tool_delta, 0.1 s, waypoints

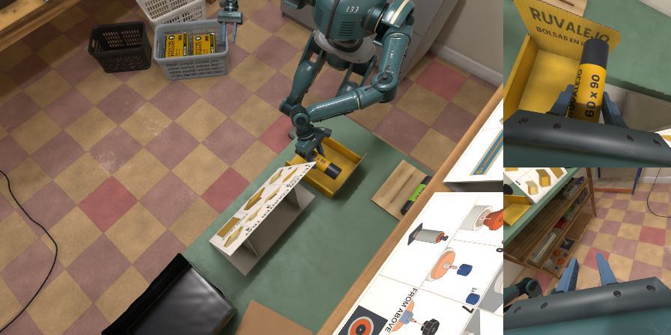R -153 1091 1188, -11 61 -78, -99 1 15, 33. L 210 1115 555, 38 81 -43, -64 -10 -76, 49. Base. Camera 2038, -4 90 43, 100 4 0

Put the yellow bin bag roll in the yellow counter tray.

R500500500500500500500 L489499516500500501490 B500500500
